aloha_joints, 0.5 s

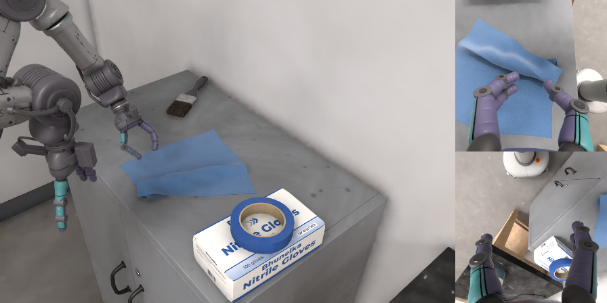R joints 151 -2 55 86 -23 -76 -32, 274 28 218, 0 0 -100, 0 100 0, 83, tips 0 -50 96, 8 49 97, -8 49 97. L joints 165 30 -39 124 59 -33 -61, 289 312 84, 52 -37 -77, -72 -68 -17, 27, tips 0 19 96, 8 -19 97, -8 -19 97. Torso joints 335. Camera 533 -398 662, -8 78 -62, 99 10 1
[2.872, 0.523, -0.685, 2.170, 1.030, -0.570, -1.057, 0.32, 0.000, 0.019, 0.096, 0.008, -0.019, 0.097, -0.008, -0.019, 0.097, 2.642, -0.041, 0.962, 1.494, -0.395, -1.332, -0.566, 1.00, 0.000, -0.050, 0.096, 0.008, 0.049, 0.097, -0.008, 0.049, 0.097, 0.335]

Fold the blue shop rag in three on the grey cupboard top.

[2.759, 0.435, -0.556, 2.095, 1.124, -0.516, -0.849, 0.25, 0.000, 0.015, 0.096, 0.008, -0.015, 0.097, -0.008, -0.015, 0.097, 2.642, -0.041, 0.962, 1.494, -0.395, -1.332, -0.566, 1.00, 0.000, -0.050, 0.096, 0.008, 0.049, 0.097, -0.008, 0.049, 0.097, 0.335]
